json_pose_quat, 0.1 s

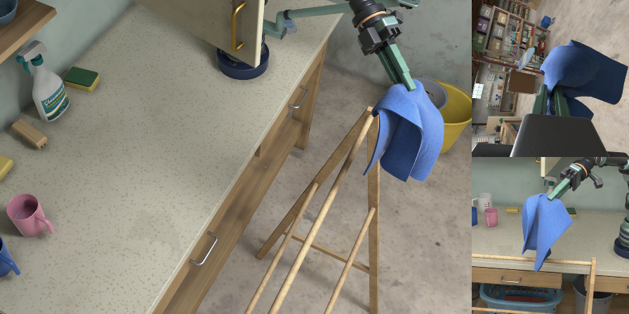R 402 552 521, 54 75 -38, 0 -45 -89, 8. Camera 1220 590 1290, -53 -26 -80, -47 88 2
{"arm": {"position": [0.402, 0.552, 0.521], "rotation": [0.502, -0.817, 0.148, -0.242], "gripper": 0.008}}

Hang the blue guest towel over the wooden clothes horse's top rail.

{"arm": {"position": [0.401, 0.578, 0.475], "rotation": [0.470, -0.843, 0.131, -0.227], "gripper": 0.005}}
